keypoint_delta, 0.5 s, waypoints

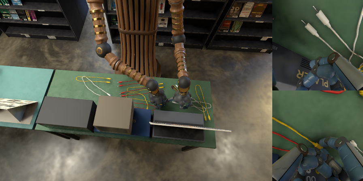R 162 1241 448, 29 95 -11, 92 -31 -26, 0, tips 0 17 152, 19 0 179, 0 -24 111, -20 0 179. L 321 1228 411, 11 95 -28, 22 25 94, 0, tips 0 -14 159, 140 -1 161, 0 24 113, -20 0 179. Base. Camera 2061, -2 91 41, 100 3 0

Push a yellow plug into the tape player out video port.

R500500500t500502501i500500500m500499502r500500500 L500503501500499499500499499t500496497i500504500m500502501r500500500 B500500500
